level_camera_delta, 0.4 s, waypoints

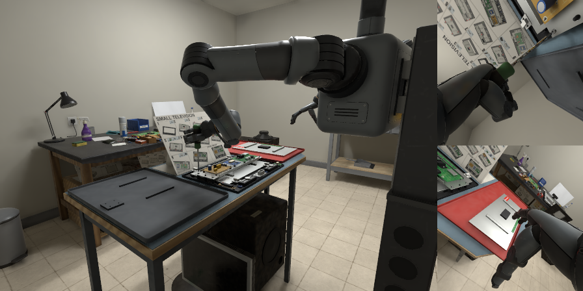R 503 186 1374, 0 100 0, -83 0 55, 96, tips 17 -26 116, 31 121 114, 6 122 115, -20 122 111. L -156 190 940, -91 20 -37, 31 -26 -92, 0, tips 23 -35 94, 25 -44 67, 6 -39 65, -13 -36 58. Base. Camera 370, 0 22 98, 100 1 0

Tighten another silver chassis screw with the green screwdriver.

R500500500t500497498i500500501m500500500r500500500 L509497482500465501500t500499500i500498497m500498495r500499499 B500500500
